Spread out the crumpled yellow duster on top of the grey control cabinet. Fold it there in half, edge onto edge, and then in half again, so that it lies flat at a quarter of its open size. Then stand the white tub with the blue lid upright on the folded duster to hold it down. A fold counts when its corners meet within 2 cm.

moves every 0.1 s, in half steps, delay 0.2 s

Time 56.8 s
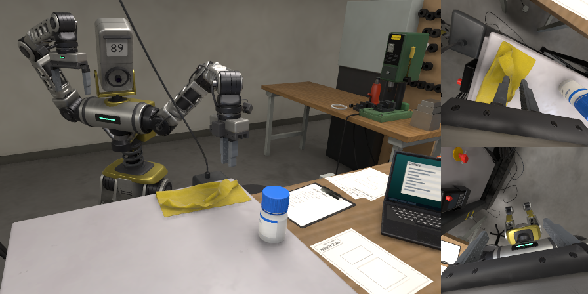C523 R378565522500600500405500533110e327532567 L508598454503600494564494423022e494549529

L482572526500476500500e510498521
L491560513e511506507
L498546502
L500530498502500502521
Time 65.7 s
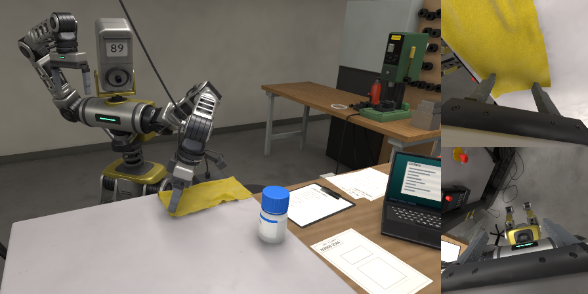C523 R378565522500600500405500533110e327532567 L473618437471596501493499400090e489563508

L498504478
L498502480
L499490486
L500478494
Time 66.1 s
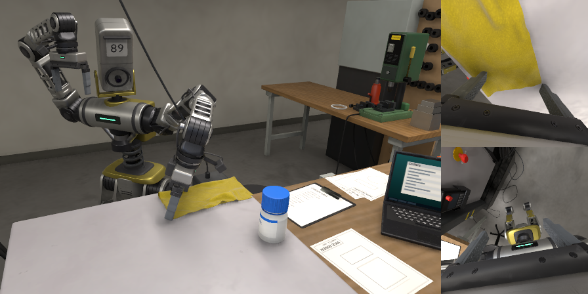C523 R378565522500600500405500533110e327532567 L473618433471596502493500400107e485565504

L500470500
L498470500
L498482498
hold
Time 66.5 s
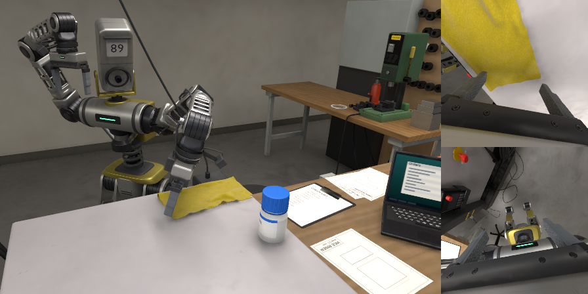C523 R378564522500600500405500533110e327532567 L473612432471596501493499400107e483564503

hold
hold
L519500507493514493497
L537500513487530483492
L552498520484542479500
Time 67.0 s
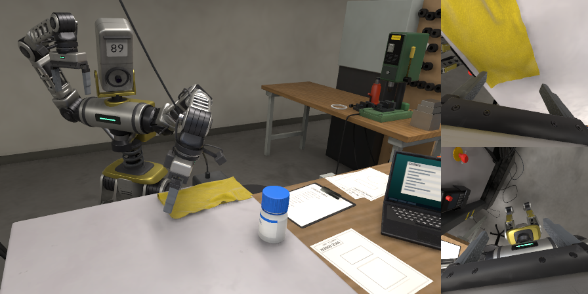C523 R378565522500600500405500533110e327532567 L473612432471596501492499400107e484564504

L560496521484550477495
L566498523490554479500
L568498525495556482494
L570498526499560484500
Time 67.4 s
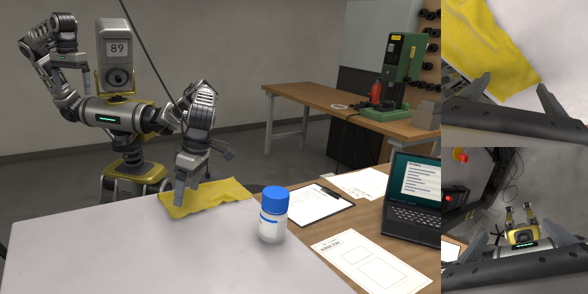C523 R378565522500600500405500533110e327532567 L485611436486599497459491409094e490561510

L570500526499562484496
L566506523501556486500
L554514520503546490500
L533524511502528494500
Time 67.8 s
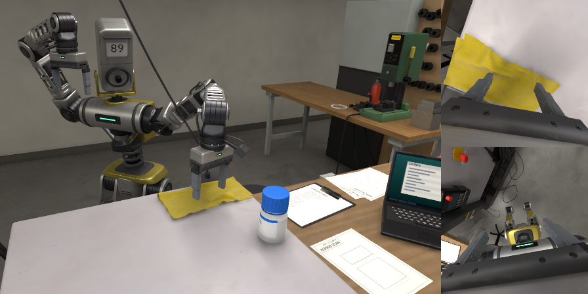C523 R378565522500600500405500533110e327532567 L500611442497600499423497436084e495562514

L512532503
L502530500
L500524500
L498514500
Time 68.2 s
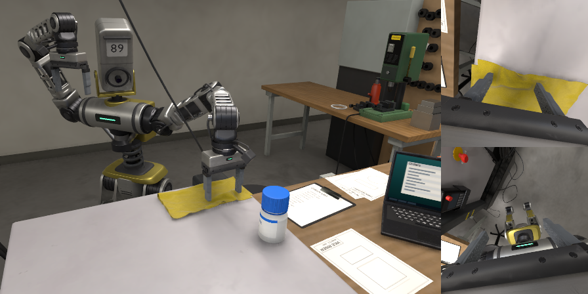C523 R378565522500600500405500533110e327532567 L506617444501600500413500450084e498565515

L500506500502500500506
L502506502502500500500
L504506502502500500510
L506506504
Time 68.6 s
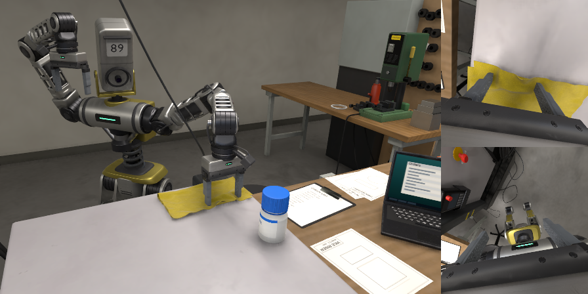C523 R378565522500600500405500533110e327532567 L506618444501600500413500450089e498565515

L506506504502498500506
L508506505
L508506503
hold
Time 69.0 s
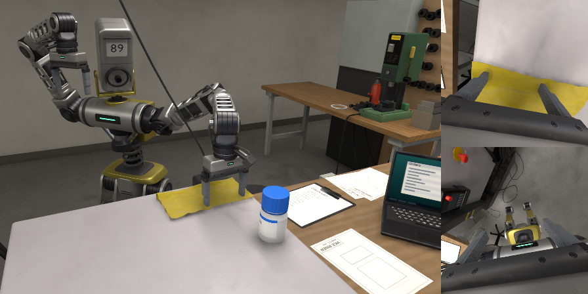C523 R378565522500600500405500533110e327532567 L507618444500600500414500450101e499565516

hold
hold
L504488506500500500490
L509472513500500500490
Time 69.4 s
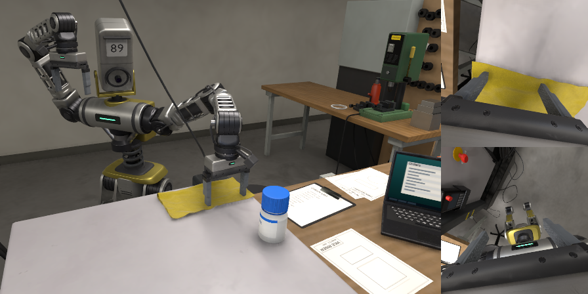C523 R378565522500600500405500533110e327532567 L508618445500600500414500450101e499565516

L523470538500500500490e527500534
L537480561500500498460
L544492573500500500468
L544500571502500502491
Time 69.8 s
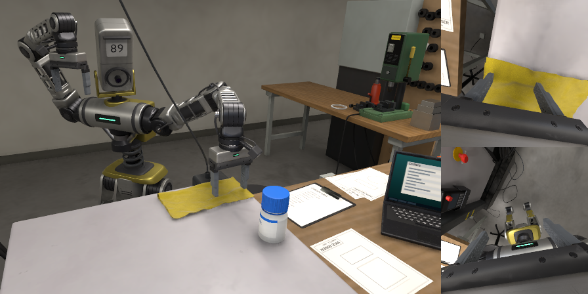C523 R378565522500600500405500533110e327532567 L513613452500600499414500450052e504566524

L528514550500500502500
L512528527500500502500
L505530510
L502524502
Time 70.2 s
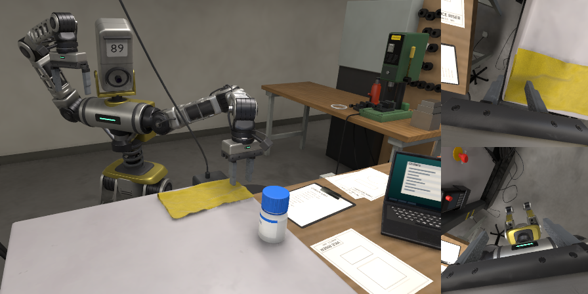C523 R378564522500600500405500533110e327532567 L519616463499600499414499450043e512571535

L500512500500500500500
L498504500500500500485
L494504496500500502500
L489504493500500502482
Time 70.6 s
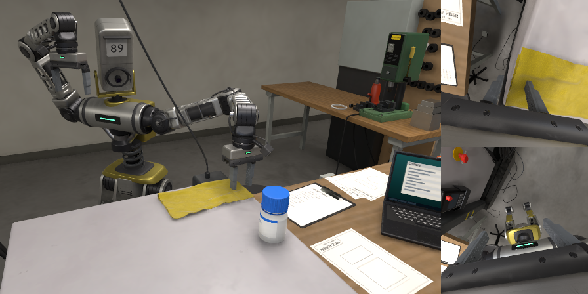C523 R378565522500600500405500533110e327532567 L519619463499600499414498450032e513572535

L487504491498500504500
L485504491498500504493
L485504491498500502493
L485504491
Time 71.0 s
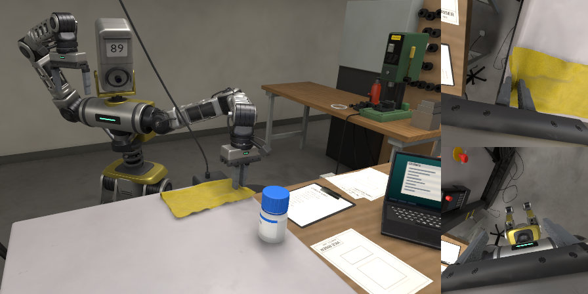C523 R378565522500600500405500533110e327532567 L516619462496600498414496450007e513572534

L489502493
L498498498
L506488502502500498500
L512480505504500496500
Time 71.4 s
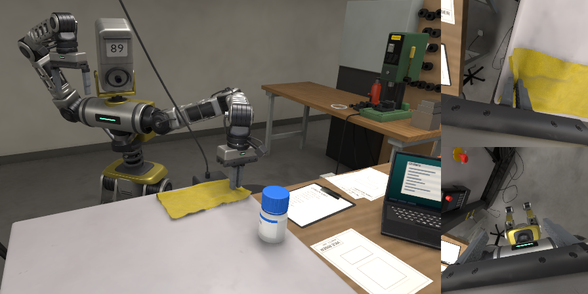C523 R378565522500600500405500533110e327532567 L514618461496600498414496450006e512572534

L523478510504500494500
L535482515
L547486516502500498500
L554490518
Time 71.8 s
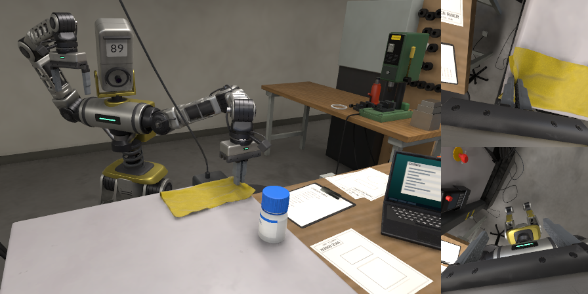C523 R378565522500600500405500533110e327532567 L519614463500600500414500450006e512570534

L551494516
L541494515
L525496508
hold
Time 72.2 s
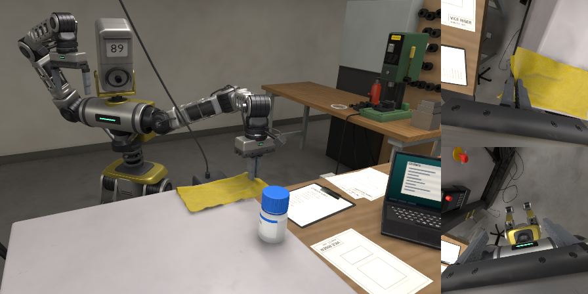C523 R378565522500600500405500533110e327532567 L530612466500600500414500450006e512571535

hold
hold
L488484495500500498500
L471468486502500496500
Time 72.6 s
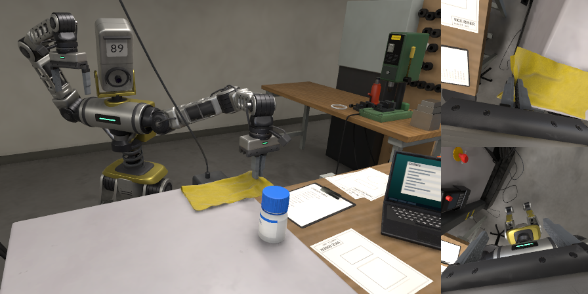C523 R378565522500600500405500533110e327532567 L531612466500600500414500450006e512571535

L450458478504502494500
L437458471504502494500
L429466468504502494500
L423478464503502492500
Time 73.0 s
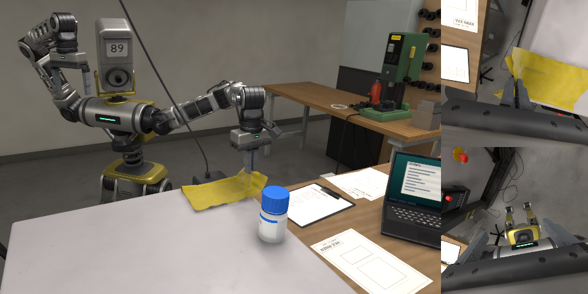C523 R378565522500600500405500533110e327532567 L522604462504600502413505450006e507564531

L421492462503502492500
L421506462503500492500
L423520464503500492500
L427530468503502492500
